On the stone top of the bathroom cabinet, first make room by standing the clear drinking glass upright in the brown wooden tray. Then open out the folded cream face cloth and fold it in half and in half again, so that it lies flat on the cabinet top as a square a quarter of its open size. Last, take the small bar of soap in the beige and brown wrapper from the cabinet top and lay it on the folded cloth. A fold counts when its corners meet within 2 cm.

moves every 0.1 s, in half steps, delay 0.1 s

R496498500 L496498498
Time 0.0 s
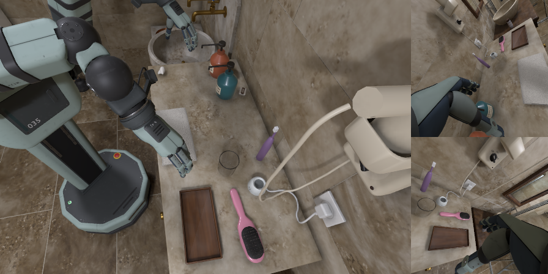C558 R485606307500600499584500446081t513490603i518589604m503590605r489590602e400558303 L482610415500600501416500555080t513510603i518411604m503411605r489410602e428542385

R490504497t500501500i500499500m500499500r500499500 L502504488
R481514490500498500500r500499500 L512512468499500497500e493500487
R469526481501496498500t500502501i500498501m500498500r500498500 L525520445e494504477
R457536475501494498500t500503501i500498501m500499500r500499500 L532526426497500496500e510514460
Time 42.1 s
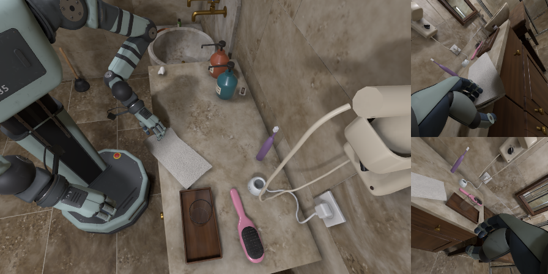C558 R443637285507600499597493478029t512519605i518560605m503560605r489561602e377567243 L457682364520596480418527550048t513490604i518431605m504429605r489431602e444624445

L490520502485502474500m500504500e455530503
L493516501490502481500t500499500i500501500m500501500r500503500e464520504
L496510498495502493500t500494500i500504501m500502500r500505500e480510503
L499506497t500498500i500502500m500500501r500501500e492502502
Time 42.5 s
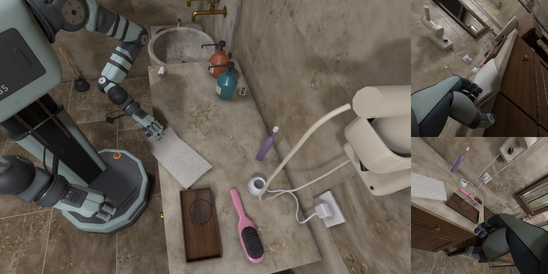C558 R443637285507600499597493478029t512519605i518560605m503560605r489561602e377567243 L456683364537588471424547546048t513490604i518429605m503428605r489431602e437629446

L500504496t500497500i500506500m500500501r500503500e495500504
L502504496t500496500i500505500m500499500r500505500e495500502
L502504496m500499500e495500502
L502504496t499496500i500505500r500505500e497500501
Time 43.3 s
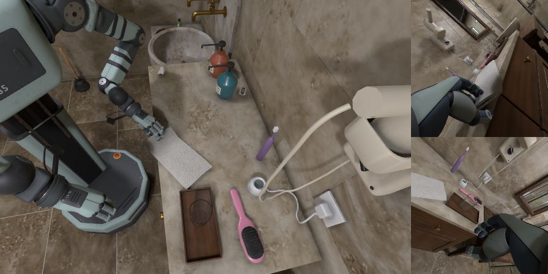C558 R444637285507600499597493478029t512519605i518560605m503560605r489561602e377567243 L458682363536588470424547546037t513482604i517435605m503428605r489438603e435629447

L492502494t500497500i500505500r501506499
L494502494t500497500i501500500r501506499e491504500
L494502494t500497500r500506499
L496502495t500497500
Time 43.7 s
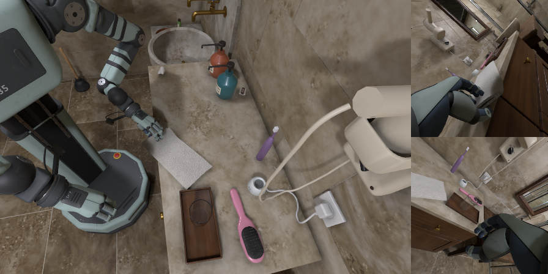C558 R443637285507600499597493478029t512519605i518560605m503560605r489561602e377567243 L457682362536588470424547546032t513478604i517437605m503428605r489441602e433630447

L500502496t500497500r500501500
Lt500497500
Lt500497500
L498502499t500497500
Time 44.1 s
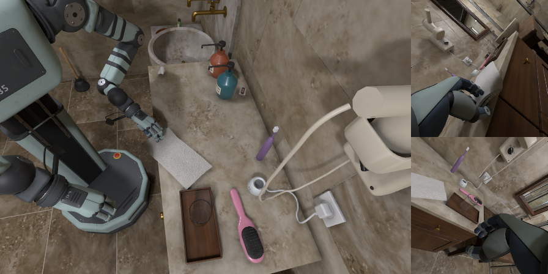C558 R443637285507600499597493478029t512519605i518560605m503560605r489561602e377567243 L457682362536588470424546546028t513473605i518437605m503428605r489442602e434630447

Lt500497500
L498500499t500496500
hold
Lr500497500
Lt500496498i500504499m500502500
Lt500491497i499507499m500504500
Lt501488495i499509498m500505499r500499500
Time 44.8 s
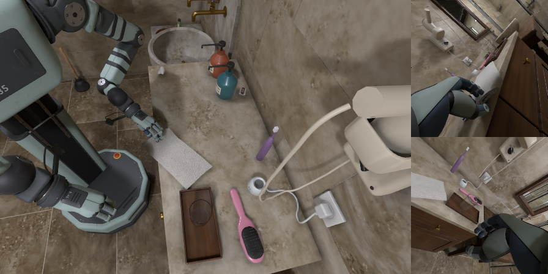C558 R443637285507600499597493478029t512519605i518560605m503560605r489561602e377567243 L457682362536589470424546546023t513469604i518437605m503429605r489440602e434630447

hold
Lt501493497i500508499m500502500r501501500
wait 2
L498500499r500501500
L502488496m500501500
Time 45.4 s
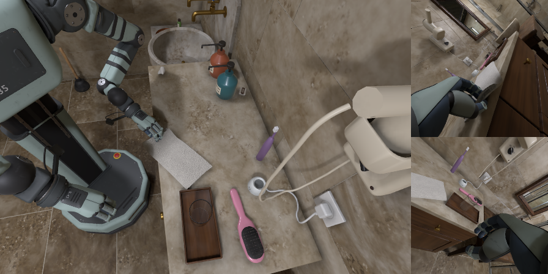C558 R443637285507600499597493478029t512519605i518560605m503560605r489561602e377567243 L457682361536588470424546546013t513463601i518439605m503434605r490439602e434630447

L508474493i500507499
L512464490t501495499i500507499
L515460490m500501500
L512464490r500501500
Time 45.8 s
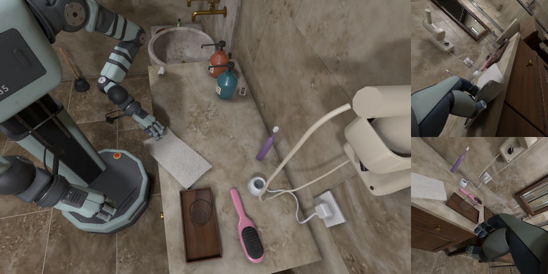C558 R444637285507600499597493478029t512519605i518560605m503560605r489561602e377567243 L459676360535589470424546546008t514460601i518443605m503435605r490440602e436628447

L508470493t500496499i500506499m500502500
L504482497
Lt500496499r500501500
Lt500495498i499507498m500501500
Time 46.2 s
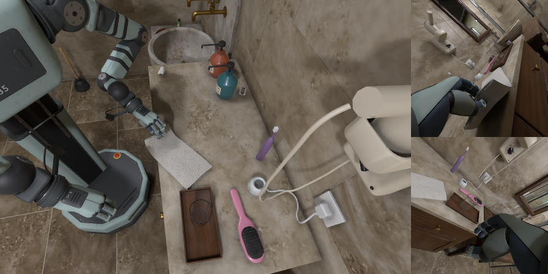C558 R444637285507600499597493478029t512519605i518560605m503560605r489561602e377567243 L461671359535589470424546546006t514459601i518443605m503437605r490441602e438627447

Lm500501500
Lr500501500
Lm500501500
L509492491502502501500
L526480477504508505500
L543468462505512507500r500501500
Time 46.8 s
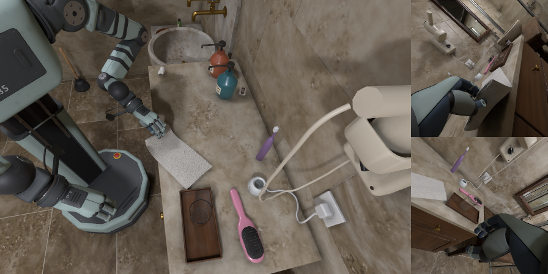C558 R443637285507600499597493478029t512519605i518560605m503560605r489561602e377567243 L463670357534589471424545548005t514459601i517443605m503438605r490442602e441626446

L555462452506514510500e563448497
L552462453508516511500e566432499
L543468462511514510500e565426496
L537474468509512509500t500495498r500501500e559428491
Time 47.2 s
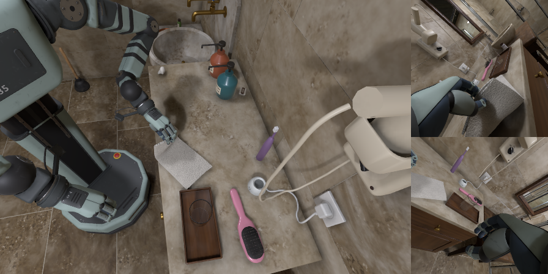C558 R444638285507600499597493478029t512519605i518560605m503560605r489561602e377567243 L474663347525593472428537559005t514459601i517443605m503438605r490443602e454613445

L534480470510512507500e551440481
L530484473514512507500e547452471
L527488474516514508500e546464461
L528490472519516512500e546474447
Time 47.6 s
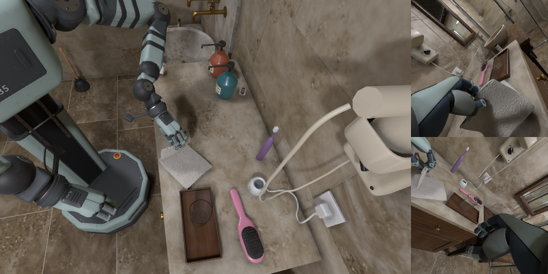C558 R444637285507600499597493478029t512519605i518560605m503560605r489561602e377567243 L481659340517596479432527568005t514459601i517443605m503438605r490444602e465603439

L534494466522518514500
L538500463523516512500
L536510462518512509500i500507498
L534520466511508506500
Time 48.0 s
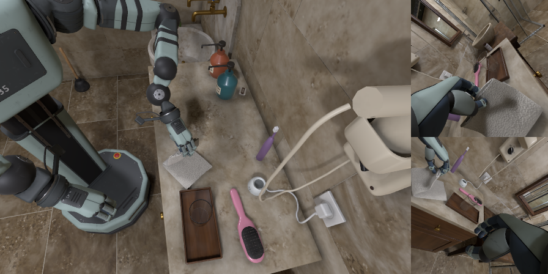C558 R444637285507600499597493478029t512519605i518560605m503560605r489561602e377567243 L489659333508599493440510579006t514459602i517443605m503438605r490444602e473601425

L533532468
L529538470
L525538475
L517528482e499520477
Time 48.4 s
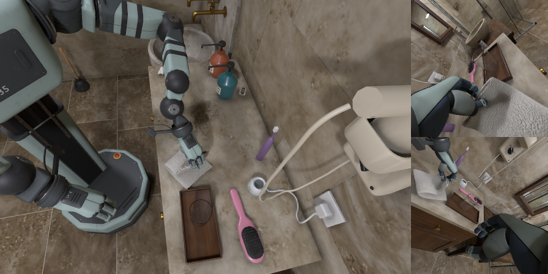C558 R444637285507600499597493478029t512519605i518560605m503560605r489561602e377567243 L496666326506600496441507581006t514459602i517443605m503438605r490444602e474604417

L507512490e498514487
hold
hold
hold
